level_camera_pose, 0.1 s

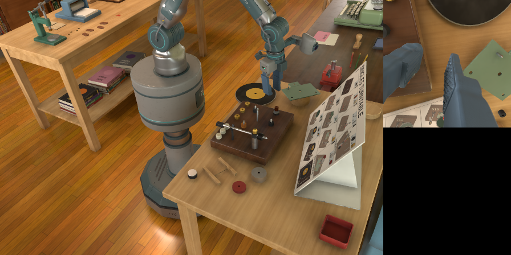R 256 765 1136, 7 100 5, 83 -9 56, 32. Base. Camera 876, -7 63 77, 99 10 0
R564691534507600505583491556032 B500500500

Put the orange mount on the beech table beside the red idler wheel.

R554689524508599507575489565032
